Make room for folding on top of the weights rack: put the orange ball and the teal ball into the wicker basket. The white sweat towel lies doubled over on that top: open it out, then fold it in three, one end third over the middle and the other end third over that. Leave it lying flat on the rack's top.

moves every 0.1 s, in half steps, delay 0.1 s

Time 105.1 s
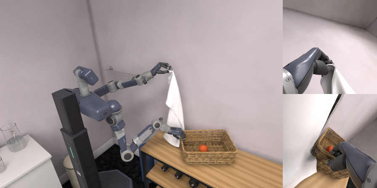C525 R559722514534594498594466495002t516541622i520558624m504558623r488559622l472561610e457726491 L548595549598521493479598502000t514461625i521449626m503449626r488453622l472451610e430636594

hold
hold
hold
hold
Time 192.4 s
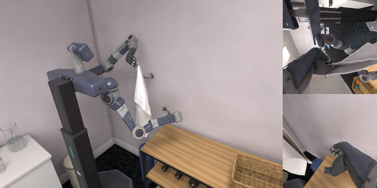C525 R532708552442577526541500591050t515515624i521579625m504579625r488580622l473582609e481677486 L487586559552565444579488560000t517459625i522448626m503451625r488453622l472451610e424592605

hold
hold
hold
hold
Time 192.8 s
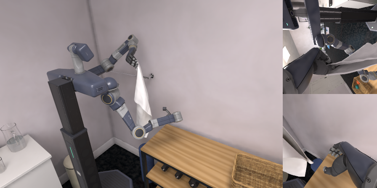C525 R532708552442577526541500591050t515515624i521579625m504579625r488580622l473582609e481677486 L487586559552565444579488560000t517459625i522448626m503451625r488453622l472451610e424592605

hold
hold
hold
hold
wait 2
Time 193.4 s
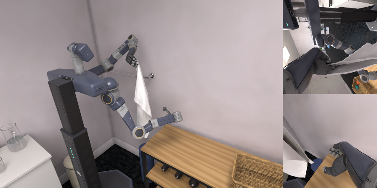C525 R532708552442577526541500591050t515515624i521579625m504579625r488580622l473582609e481677486 L487586559552565444579488560000t517459625i522448626m503451625r488453622l472451610e424592605

hold
hold
hold
hold
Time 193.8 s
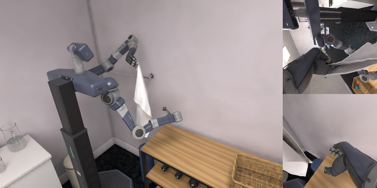C525 R532708552442577526541500591050t515515624i521579625m504579625r488580622l473582609e481677486 L487586559552565444579488560000t517459625i522448626m503451625r488453622l472451610e424592605

hold
hold
hold
hold
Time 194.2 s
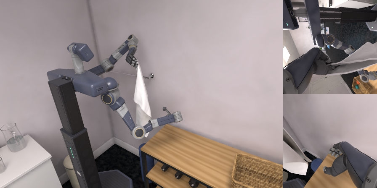C525 R532708552442577526541500591050t515515624i521579625m504579625r488580622l473582609e481677486 L487586559552565444579488560000t517459625i522448626m503451625r488453622l472451610e424592605

hold
hold
hold
hold
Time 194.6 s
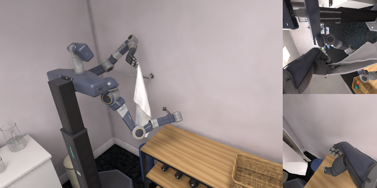C525 R532708552442577526541500591050t515515624i521579625m504579625r488580622l473582609e481677486 L487586559552565444579488560000t517459625i522448626m503451625r488453622l472451610e424592605

hold
hold
hold
hold
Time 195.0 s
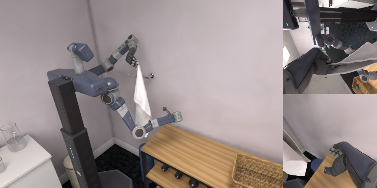C525 R532708552442577526541500591050t515515624i521579625m504579625r488580622l473582609e481677486 L487586559552565444579488560000t517459625i522448626m503451625r488453622l472451610e424592605

hold
hold
hold
hold
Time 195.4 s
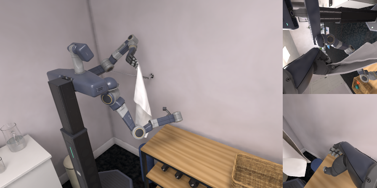C525 R532708552442577526541500591050t515515624i521579625m504579625r488580622l473582609e481677486 L487586559552565444579488560000t517459625i522448626m503451625r488453622l472451610e424592605

hold
hold
hold
hold
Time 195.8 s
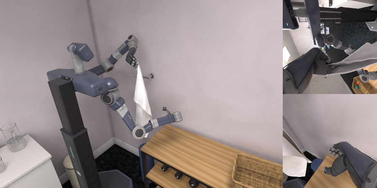C525 R532708552442577526541500591050t515515624i521579625m504579625r488580622l473582609e481677486 L487586559552565444579488560000t517459625i522448626m503451625r488453622l472451610e424592605

hold
hold
hold
hold
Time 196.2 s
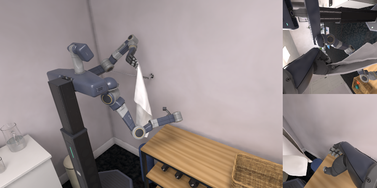C525 R532708552442577526541500591050t515515624i521579625m504579625r488580622l473582609e481677486 L487586559552565444579488560000t517459625i522448626m503451625r488453622l472451610e424592605

hold
hold
hold
hold
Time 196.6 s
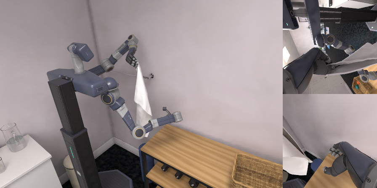C525 R532708552442577526541500591050t515515624i521579625m504579625r488580622l473582609e481677486 L487586559552565444579488560000t517459625i522448626m503451625r488453622l472451610e424592605

hold
hold
hold
hold
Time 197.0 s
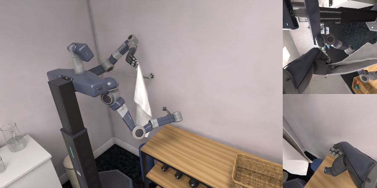C525 R532708552442577526541500591050t515515624i521579625m504579625r488580622l473582609e481677486 L487586559552565444579488560000t517459625i522448626m503451625r488453622l472451610e424592605

hold
hold
hold
hold
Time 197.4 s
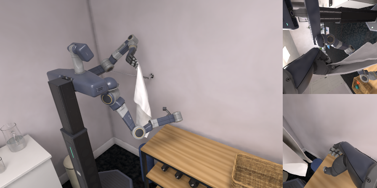C525 R532708552442577526541500591050t515515624i521579625m504579625r488580622l473582609e481677486 L487586559552565444579488560000t517459625i522448626m503451625r488453622l472451610e424592605

hold
hold
hold
R496498501501500502500r500499500
R490498503502502503500
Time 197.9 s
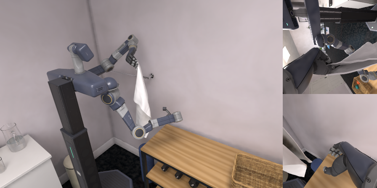C525 R531708552442577527541500591050t515515624i521579625m504579625r488580622l473582609e481677486 L487586559552565444579488560000t517459625i522448626m503451625r488453622l472451610e424592605

R482498503502504503500t500501500i500499500l500499500
R474502504504506505500t500506500i500497500m500499500r500499500
R466504505506508508500t500502500m500497500r500498500l500498500
R462506505505510511500t500506500i500497500m500498500
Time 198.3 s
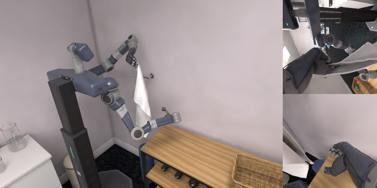C525 R526708553440573531545499589044t515518624i521577626m504578625r488578622l473581609e476680487 L487586559552565444579488560000t517459625i522448626m503451625r488453622l472451610e424592605

R457508506507510513500t500501500m500497500r500497500l500498500
R459508508508510514500t500503500i500498500m500499500r500498500l500498500
R461510511507510513500t500499500m500498500r500498500l500497500
R462512513507510510500m500498500
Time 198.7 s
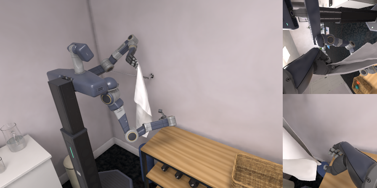C525 R518710555436565540553500585040t515520625i521574625m504576625r488576622l473578609e466684489 L487586559552565444579488560000t517459625i522448626m503451625r488453622l472451610e424592605

R462514513506508508500t500500499i500499500r500498500
R463516517504506505500t500501500
R464520519501502502500t500499500m500501500l500499500
R467524519t500504500i500497500m500499500
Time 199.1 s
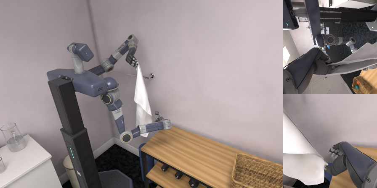C525 R510714559435562545556499583039t515520624i521574625m504574625r488574622l473576609e457687492 L487586559552565444579488560000t517459625i522448626m503451625r488453622l472451610e424592605

R470524520t500501500i500499500m500498500r500499500l500499500
R473524517t500505500i500498500m500499500
R479522512t500499500i500501500m500499500
R484516509500500500500t500499500
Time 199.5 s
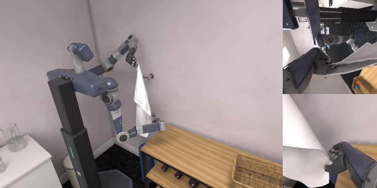C525 R505719562435562545556500583034t515523624i521572625m504573625r488573622l473576609e452688494 L487586559552565444579488560000t517459625i522448626m503451625r488453622l472451610e424592605

R487510507
hold
hold
hold
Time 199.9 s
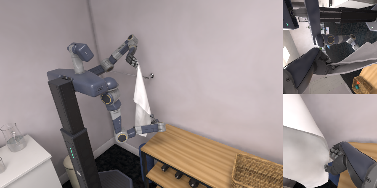C525 R504721564435561544556500583036t515521624i521573625m504572625r488573622l473576609e451688494 L487586559552565444579488560000t517459625i522448626m503451625r488453622l472451610e424592605

hold
hold
hold
hold
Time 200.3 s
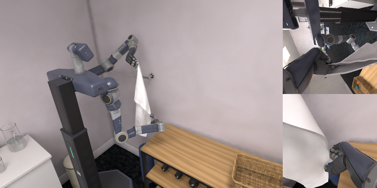C525 R504721564435561545556500583036t515521624i521573625m504572625r488573622l473576609e451688494 L487586559552565444579488560000t517459625i522448626m503451625r488453622l472451610e424592605

hold
hold
hold
hold
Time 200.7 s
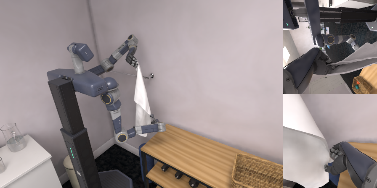C525 R504721564435561545556500583036t515521624i521573625m504572625r488573622l473576609e451688494 L487586559552565444579488560000t517459625i522448626m503451625r488453622l472451610e424592605

hold
hold
hold
hold
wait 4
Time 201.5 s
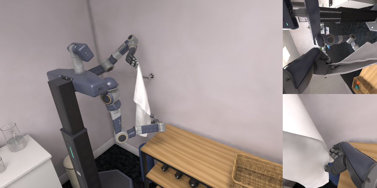C525 R504721564435561545556500583036t515521624i521573625m504572625r488573622l473576609e451688494 L487586559552565444579488560000t517459625i522448626m503451625r488453622l472451610e424592605

hold
hold
hold
hold
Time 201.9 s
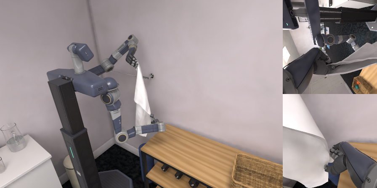C525 R504721564435561545556500583036t515521624i521573625m504572625r488573622l473576609e451688494 L487586559552565444579488560000t517459625i522448626m503451625r488453622l472451610e424592605

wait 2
R504496492
R514494485
R519494481
R518496484499500498500t500504500i500495500m500496500r500496500l499497500
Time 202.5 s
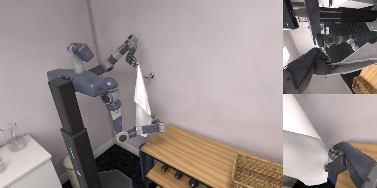C525 R507721561435561545556500583036t515521624i521573625m504572625r488573622l473576609e453688493 L487586559552565444579488560000t517459625i522448626m503451625r488453622l472451610e424592605

R514498492r500495500l499496500
R508498501t500504500i500494500m500496500r500495500l500496500
R503500508t500504500i500495500m500496500r500495500l500495500
R498502511t500504500m500496500l500495500
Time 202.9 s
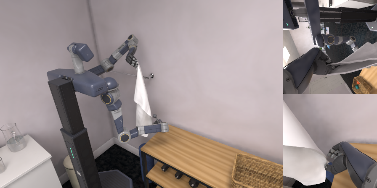C525 R509721561435562544556500583024t515527624i521565626m504567625r488566622l472570609e456687493 L487586559552565444579488560000t517459625i522448626m503451625r488453622l472451610e424592605

R491502511t499500500i500499500m500501500r500495500l500494500
R485502513t500507499i500495499m500499500r500494500l500493500
R482500513t500502500i501500500r500501500l500500499
R483498510t501505499i500497499r500497500l500497500
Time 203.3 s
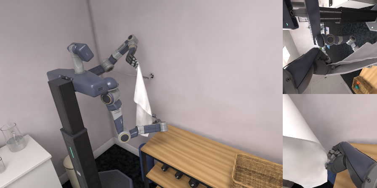C525 R507721564435562544556500583018t515531624i521563625m504565625r488563622l472565609e455687494 L487586559552565444579488560000t517459625i522448626m503451625r488453622l472451610e424592605

R486498508t500498500i500502500m500499500r500503500l500503500
R489498505
Rt500498501
hold
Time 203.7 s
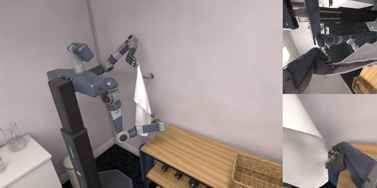C525 R505721565435562544556500583020t515529624i521564625m504565625r488564622l472567609e453688494 L487586559552565444579488560000t517459625i522447626m503451625r488453622l472451610e424592605

hold
hold
hold
hold
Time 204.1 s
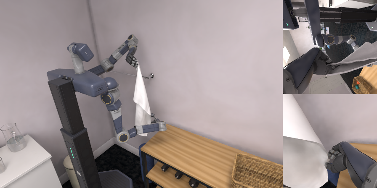C525 R506721565435562544556500583020t515530625i521564625m504565625r488565622l472567609e453688494 L487586559552565444579488560000t517459625i522447626m503451625r488453622l472451610e424592605

hold
hold
hold
hold
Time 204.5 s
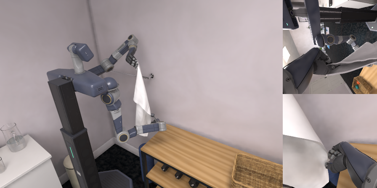C525 R506721565435562544556500583020t515530625i521564625m504565625r488565622l472567609e453688494 L487586559552565444579488560000t517459625i522447626m503451625r488453622l472451610e424592605

hold
hold
hold
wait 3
R500498497501498502500
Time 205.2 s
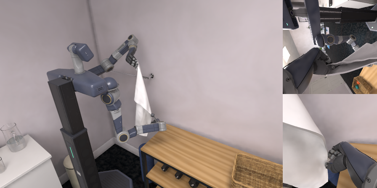C525 R506721565435562544556500583020t515530625i521564625m504565625r488565622l472567609e453688494 L487586559552565444579488560000t517459625i522447626m503451625r488453622l472451610e424592605

R504498495502496503500
R509500491501494504500
R512502486502492506500e537492483
R514502485505492506500
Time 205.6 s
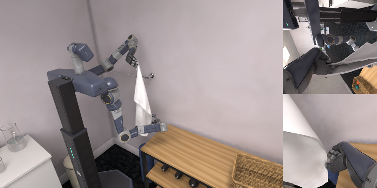C525 R507721563432560542553500585020t515530625i521564625m504565625r488565622l472567609e459687492 L487586559552564444579488560000t517459625i522447626m503451625r488453622l472451610e424592605

R517500483505492506500
R515498484503490508500
R517500483505488506500
R515500484505490506500
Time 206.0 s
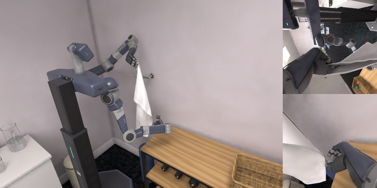C525 R512722559425554538546500589020t515530625i521564625m504565625r488565622l472567609e468684490 L487586559552564444579488560000t517459625i522447626m503451625r488453622l472451610e424592605

R517500485503490508500
R515500487503490508500
R512498489504492505500
R506498491502496503500
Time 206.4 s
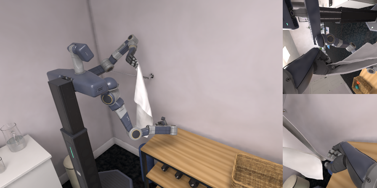C525 R515722556420549535540500592020t515530625i521564625m504565625r488565622l472567609e477680490 L487586559552565444579488560000t517459625i522447626m503451625r488453622l472451610e424592605

R503498493501498502500
R500498497501498502500
hold
hold
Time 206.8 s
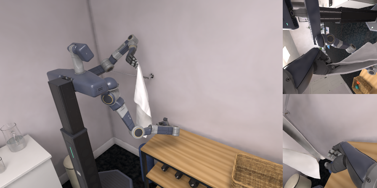C525 R516722555418547534538500592020t515530625i521564625m504565625r488565622l472567609e479679491 L487586559552564444579488560000t517459625i522447626m503451625r488453622l472451610e424592605

hold
hold
hold
hold
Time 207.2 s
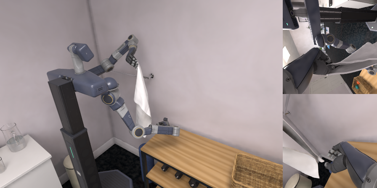C525 R516722555418547534538500592020t515530625i521564625m504565625r488565622l472567609e479679491 L487586559552565444579488560000t517459625i522447626m503451625r488453622l472451610e424592605

hold
hold
hold
hold
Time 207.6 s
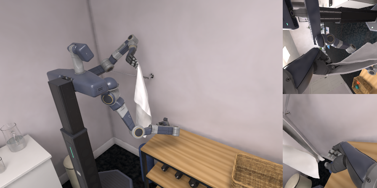C525 R516722555418547534538500592020t515530625i521564625m504565625r488565622l472567609e479679491 L487586559552565444579488560000t517459625i522447626m503451625r488453622l472451610e424592605

hold
hold
hold
hold
